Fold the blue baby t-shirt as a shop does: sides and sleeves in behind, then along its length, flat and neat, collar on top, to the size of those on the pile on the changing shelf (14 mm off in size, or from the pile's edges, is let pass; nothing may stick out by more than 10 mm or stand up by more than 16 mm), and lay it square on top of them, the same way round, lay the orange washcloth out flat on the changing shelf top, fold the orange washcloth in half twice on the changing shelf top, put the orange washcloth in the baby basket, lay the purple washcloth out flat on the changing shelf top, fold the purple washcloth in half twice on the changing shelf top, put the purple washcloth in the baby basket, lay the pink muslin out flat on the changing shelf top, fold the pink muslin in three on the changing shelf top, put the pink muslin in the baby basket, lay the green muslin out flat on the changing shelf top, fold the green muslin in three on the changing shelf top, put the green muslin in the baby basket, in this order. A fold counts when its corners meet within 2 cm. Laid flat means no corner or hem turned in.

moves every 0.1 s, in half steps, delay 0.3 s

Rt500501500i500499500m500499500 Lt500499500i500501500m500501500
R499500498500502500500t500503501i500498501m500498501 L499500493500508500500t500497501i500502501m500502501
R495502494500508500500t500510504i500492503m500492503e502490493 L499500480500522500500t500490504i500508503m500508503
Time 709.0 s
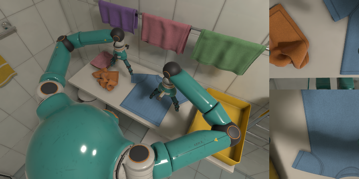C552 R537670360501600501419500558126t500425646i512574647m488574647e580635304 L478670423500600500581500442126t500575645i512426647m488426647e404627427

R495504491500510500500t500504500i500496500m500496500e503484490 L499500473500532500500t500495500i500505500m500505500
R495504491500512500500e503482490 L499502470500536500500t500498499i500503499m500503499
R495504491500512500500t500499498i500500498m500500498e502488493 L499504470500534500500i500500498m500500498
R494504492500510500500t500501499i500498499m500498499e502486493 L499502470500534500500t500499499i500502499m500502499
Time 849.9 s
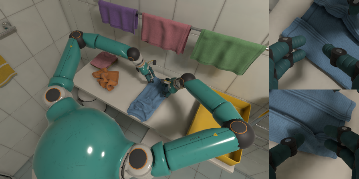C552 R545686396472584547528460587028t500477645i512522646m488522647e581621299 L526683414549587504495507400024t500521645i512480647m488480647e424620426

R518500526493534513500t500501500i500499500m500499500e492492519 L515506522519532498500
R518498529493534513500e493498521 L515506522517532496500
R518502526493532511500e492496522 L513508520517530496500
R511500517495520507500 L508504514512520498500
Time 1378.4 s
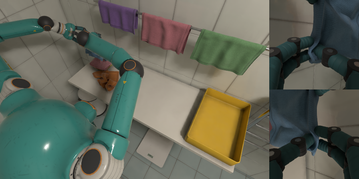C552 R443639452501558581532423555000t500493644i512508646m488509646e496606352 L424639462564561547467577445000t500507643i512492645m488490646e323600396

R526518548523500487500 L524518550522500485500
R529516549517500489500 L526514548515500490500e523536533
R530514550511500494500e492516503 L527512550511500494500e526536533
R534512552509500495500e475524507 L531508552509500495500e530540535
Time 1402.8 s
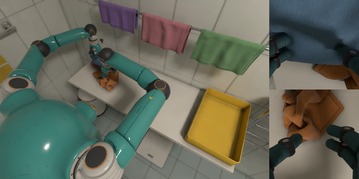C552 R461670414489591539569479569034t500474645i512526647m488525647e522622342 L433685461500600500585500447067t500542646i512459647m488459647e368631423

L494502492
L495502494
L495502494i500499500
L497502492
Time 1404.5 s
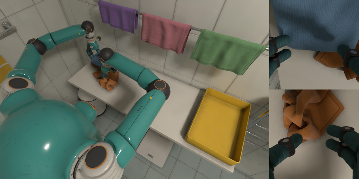C552 R461670414489591539569479569034t500474645i512526647m488525647e522622342 L431677458500600500585500447068t500543646i512458647m488458647e365627423

L500500500
L504500505
L519504523503500498500
L532508541508500497500
L534512539508500497500
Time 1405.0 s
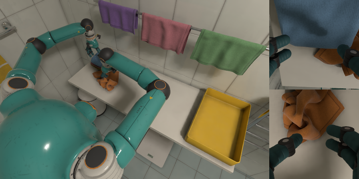C552 R461671414489591539569479569034t500474645i512526647m488525647e522622342 L431675458500600500585500447068t500543646i512458647m488458647e365627423

L526514530508500497500
L514516517505500496500
L505516509503500498500
L501522502
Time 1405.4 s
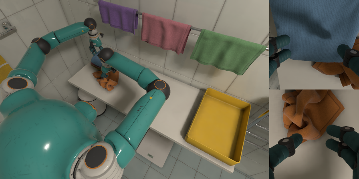C552 R461671414489591539569479569034t500474645i512526647m488525647e522622342 L437677466502600504585500447068t500543646i512458647m488458647e372628424

L500526500
L501528502
L501526502
L500516500
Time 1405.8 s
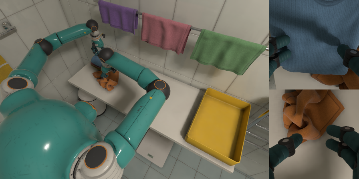C552 R461670414489591539569479569034t500474645i512526647m488525647e522622342 L438681468504600506585500447068t500543646i512458647m488458647e373629424

Li500501500
hold
Lm500501500
hold
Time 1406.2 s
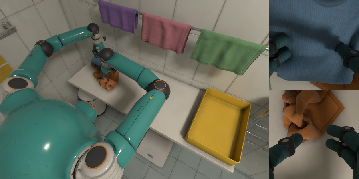C552 R461670414489591539569479569034t500474645i512526647m488525647e522622342 L438685468504600506585500447068t500543646i512458647m488458647e373632424

L496504498
L492504496
L492502496
L492502496t500499500
L491504495
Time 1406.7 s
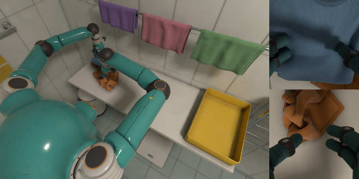C552 R461671414489591539569479569034t500474645i512526647m488525647e523622342 L438685467504600506585500447068t500543646i512459646m488459646e372632424

L491504495
L491502495
L491502495m500499500
L491502495
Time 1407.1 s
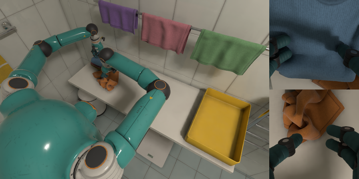C552 R461671414489591539569479569034t500474645i512526647m488525647e522622342 L436686467504600506585500447067t500543645i512459646m488459646e370632423

L492502496i500499501
L493502498m500499501
Lt500499500
hold
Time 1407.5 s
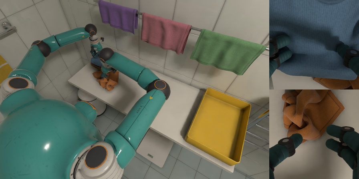C552 R461671414489591539569479569034t500474645i512526647m488525647e522622342 L435686466504600506585500447068t500543645i512458647m488459646e368631423

Li500500499
Lm500499500
L500496500
L500484500
L500474500m500499499
L500468500m500500499
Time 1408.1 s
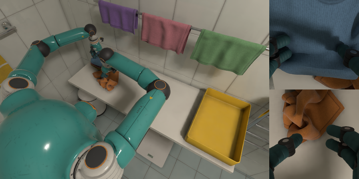C552 R461671414489591539569479569034t500474645i512526647m488525647e522622342 L434685466504600506585500447068t500543645i512458646m488458647e368631423

L500466500
L500466500t500501500
L500474500
L500486500
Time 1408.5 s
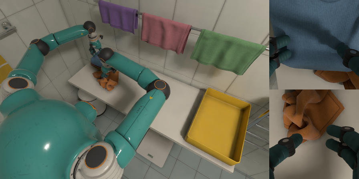C552 R461670414489591539569479569034t500474645i512526647m488525647e522622342 L434679466504600506585500447067t500542645i512458646m488458646e368628423

hold
hold
hold
hold
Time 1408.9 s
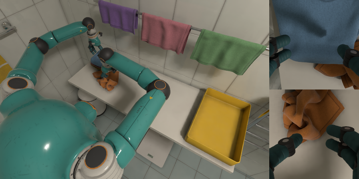C552 R461670414489591539569479569034t500474645i512526647m488525647e522622342 L434675466504600506585500447068t500543645i512458646m488458646e368627423

hold
L503500500
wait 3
L492490522508500494500t500505500i500495500m500495500
L484480544514500486500t500504500i500496500m500496500
L478476553518500483500t500510500i500490500m500490500
L481478551518500483500t500503500i500496500m500496500
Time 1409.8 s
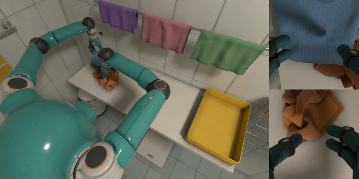C552 R461671414489591539569479569034t500474645i512526647m488525647e522622342 L434675466504600506585500447068t500543645i512458646m488458646e368627424

L485478545519498485500t500509500i500491500m500491500
L485480542520498487500t500503500i500497500m500497500
L487480541522500485500t500509500i500491500m500491500
L490480539522500485500t500502500i500498500m500498500
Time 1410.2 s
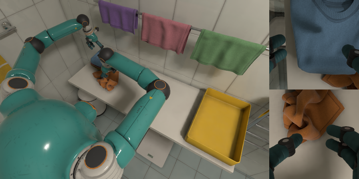C552 R461670414489591539569479569034t500474645i512526647m488525647e522622342 L431671476515597517585497447083t500551646i512450647m488450646e362625422

L490482536522498485500t500508500i500491500m500491500
L491484530520498487500t500507500
L494490518511500491500t500506500
hold
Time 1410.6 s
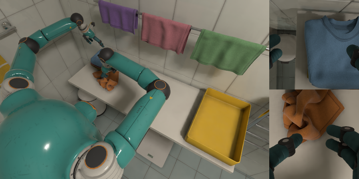C552 R461671414489591539569479569034t500474645i512526647m488525647e523622342 L429666485525592532585496447097t500558646i512444647m488444647e356625421

L501500502502500499500
hold
hold
R501500520502512506500t500499500m500501500 L500504503489504496500t500495500i500504500m500504500
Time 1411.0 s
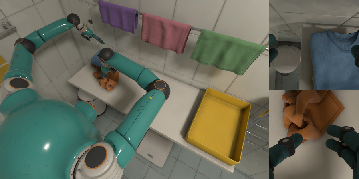C552 R461671414489591539569479569034t500474645i512526647m488525647e523622342 L428664490530587540585495447110t500564646i512437647m488437647e352625420

R502500542504522515500t500498500i500501500m500502500 L499508506480510491500t500496500i500502500m500502500
R503502552504528517500t500498500 L501508507476512486500t500491501i500506501m500506501
R504504550505528516500t500497500i500502500m500502500 L501510504476510486500t500495500i500506500m500506500
R500502548505528516500i500502500 L501510504477510487500t500492500i500511500m500511500
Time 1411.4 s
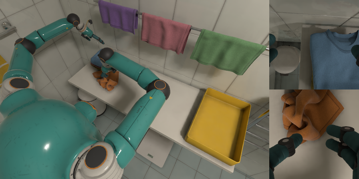C552 R461670417489591541574480565034t500474645i512526647m488525647e521623342 L428665490533588535583490446106t500562646i512439647m488439647e354626420

R502502547505528516500t500498500i500503500m500502500 L501510504477510487500t500493499i500510499m500511499
R499502547505528516500i500502500 L501512504477512487500t500494500i500510500m500510500
R499504547507528518500t500498500i500502500m500502500 L501512504477512487500t500495500m500507500
R499506547507528518500 L501512504476510489500t500494500i500505500m500505500
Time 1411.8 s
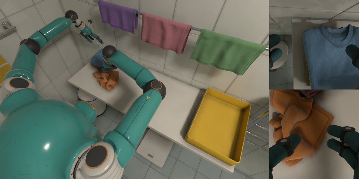C552 R461671428486588546587488547039t500471645i512527647m488527647e517626345 L428666491544588516577472442089t500554646i512448647m488448647e360628422

R499506547505528516500t500498500i500502500m500503500 L501514502478510489500t500493500i500505500m500505500
R497504548505526519500 L504516499487506493500t500493500i500505500m500504500
R496506552505526522500t500498500i500503500m500503500 L503516498t500499500m500504500
R495508555505526522500i500502500 L502518499t500499500m500501500
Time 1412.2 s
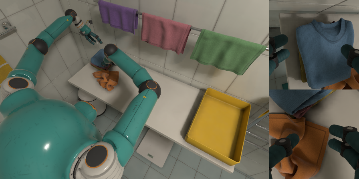C552 R461672438486584553596499528043t500469645i512530647m488529647e512629347 L429669491553585497568455443073t500547646i512456647m488457647e372628424

R495510555506526521500t500497500i500503500m500502500 L503520498t500496500i500504500m500504500
R495510555506526521500i500502500 L506520498t500489498i500508499m500508499
R495512555506526521500t500497500i500502500m500502500 L506520498t500499500i500499500m500499500
R493512549507526522500 L505520496t500503500i500497500m500497500
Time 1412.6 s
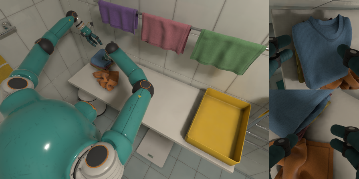C552 R461673449484580558599513509048t500467645i512532647m488532647e504632350 L430673491555583493566452443066t500543646i512460647m488460647e374630424

R492516542507526522500t500498500i500503500m500503500 L505522496
R491516533505526522500i500502500 L503518498
R489516524503524520500 L503516498
R488518514504516512500 L502514499
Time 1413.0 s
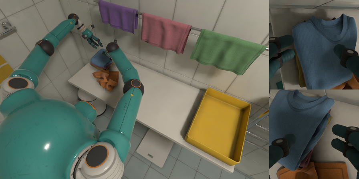C552 R460675459483575564596527493052t500464645i512534647m488534647e497634353 L431676490554584493567452443060t500539646i512462647m488462646e374631424

R489522509 L503514498
R491524507 L502512499
R492522506 L502510499
R494514502
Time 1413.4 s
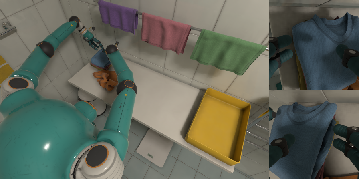C552 R458679465484570569589540479055t500464645i512535647m488536647e490636354 L431680489554584493567452443064t500541646i512460647m488461646e373633423

hold
L500500500
hold
hold
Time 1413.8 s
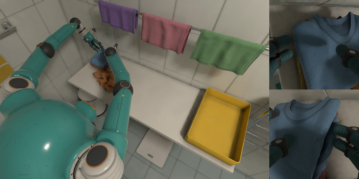C552 R456683466485570570589540479055t500463645i512535647m488536647e485638354 L432682489554584493567452443064t500541646i512460647m488461646e373635423

R498500501 L504500499
R495500504 L506500498
R492500503 L506500495
R492500503 L505500496
R495500504 L506500498
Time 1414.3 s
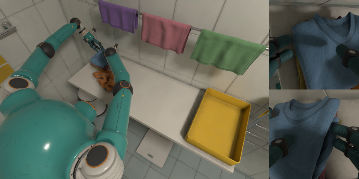C552 R456683467485570570589540479055t500463645i512535647m488536647e484638354 L433682489554584493567452443064t500541646i512460647m488461646e373635423

R495498504 L508500497
R495498504 L506500495
R494498502 L506500495
R494500502 L506500495
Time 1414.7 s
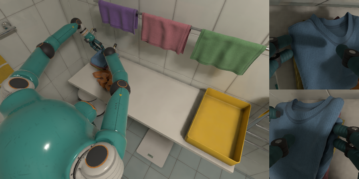C552 R454683467485570570589540479055t500463645i512535647m488536647e482637354 L434682488554584493567452443064t500541646i512460647m488461646e373635423

R495502504 L508500497
R494500505 L506500498
R492500503 L508500497
R494500502 L506500495
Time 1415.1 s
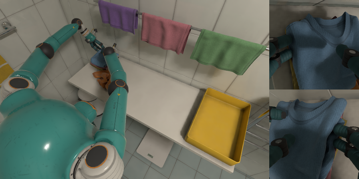C552 R453683468485570570589540479055t500463645i512535647m488536647e479636355 L435682487554584493567452443064t500541646i512460647m488460646e372635423

R494500502 L506500495
hold
Rm500499499
Rm500498499
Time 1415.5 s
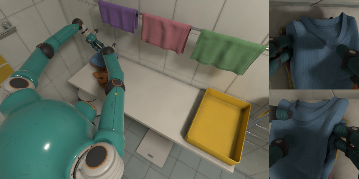C552 R452683469485570570589540479056t500463645i512535647m488537647e477636355 L436682486554584493567452443064t500541646i512460647m488460646e372636423

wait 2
R504500499 L494500505
R509500495m500499500 L486500508
R514500492 L485498510
R514498492m500500501 L485498510
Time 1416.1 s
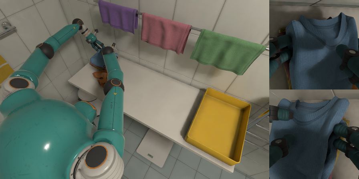C552 R452683469485570570589540479055t500463645i512535647m488536646e476635355 L436682487554584493567452443064t500541646i512460647m488460646e372636423

R512498493 L486498508
R512496493 L488496507
R514488492 L488484507
R514478492 L489472506
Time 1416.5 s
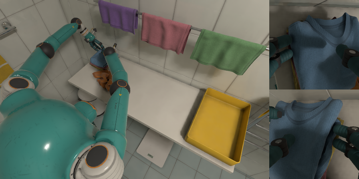C552 R455683467485570570589540479055t500463645i512535647m488536646e482637354 L433682488554584493567452443064t500541646i512460647m488460646e373635423

R514474492 L491462505
R514476489499498498500i500499500m500499500 L491462505501500502500t500503500i500497500m500497500
R516484488497490492500t500504500i500497500m500496500 L492466503509496505500
R518490483493480485500t500503500m500497500 L496474501516492510500t500504500i500496500m500496500
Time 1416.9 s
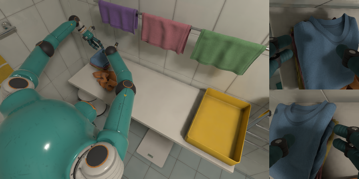C552 R458679465485570570589540479055t500463645i512535647m488536647e490636354 L431676490554584493567452443064t500541646i512460647m488460646e373632424

R517494476491474479500t500505499i500496499m500496499e519494498 L493478498520490512500t500503500i500496500m500496500
R519494469491474479500t500502500i500498500m500498500 L493478495522490511500t500504500i500496500m500496500
R518498462491474479500t500504500i500497500m500496500 L492482493522488511500t500504500i500496500m500496500
R520496458493474478500t500501501m500498500 L494484492520488512500t500504500i500496500m500496500
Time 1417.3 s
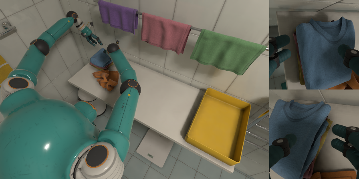C552 R461676462484574566594533487050t500466645i512533647m488533647e494635353 L429671490550587502571460442070t500544646i512457647m488457646e368630423

R519498454491474479500t500504500i500496500m500496500 L494486492520490512500t500504500i500495500m500495500
R520498448491474479500t500501500i500498500m500498500 L494488489520490512500
R521498443491474479500t500504499i500497499m500496499 L493492488520490512500t500505500i500495500m500495500
R521498443492476481500t500500501i500499500m500499500 L494494489519492511500
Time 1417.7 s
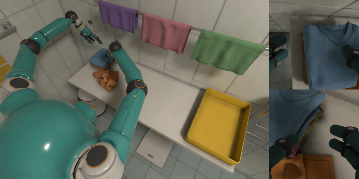C552 R465676453485580558599516504043t500469645i512530646m488530647e501633351 L428667489541589520579476444080t500549646i512452647m488452646e357627421

R513500462494484489500m500501500 L497496492512494506500
Rt500499500 Lt500501500
Rm500501500
hold
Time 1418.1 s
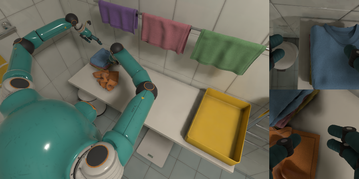C552 R469675441487586550598503521039t500471646i512528646m488527646e513631347 L426665487532588536584491447090t500554646i512447647m488447647e350624419

hold
hold
R502500499 L500500497
R501500494 L501500494 B502502500
R503500488 L501500489 B505504500
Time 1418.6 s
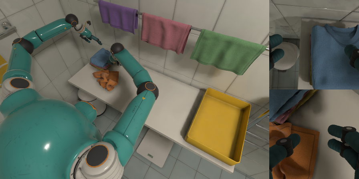C552 R469676441486586549598503522040t500471645i512528646m488528646e513631347 L426665488532588536585491447090t500554646i512447647m488447646e350624419

R502500483 L502502483 B507506500
R504502479499500498500 L504504479 B509508500
R503500475 L504500476 B510509500
R502500473 L503498475 B510510500
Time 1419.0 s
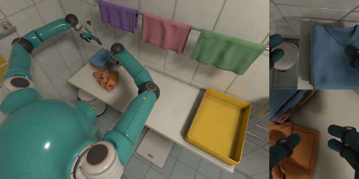C552 R469675441486586550598503522040t500471645i512528646m488528646e515632348 L426665487532588536585491447090t500554646i512447647m488447646e348624420

R504502473 L503500472 B510510500
R504500473 L503500472 B510509500
R504500476 L504500476 B509508500
R504500479 L505500481 B507507500
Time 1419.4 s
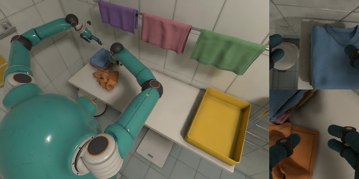C552 R469675441487586549598502522040t500471645i512528646m488528646e518632350 L426665488532588536585491447090t500554646i512447647m488447646e346623424

R502500486 L502500486 B505505500
R499500493 L501500492
hold
hold
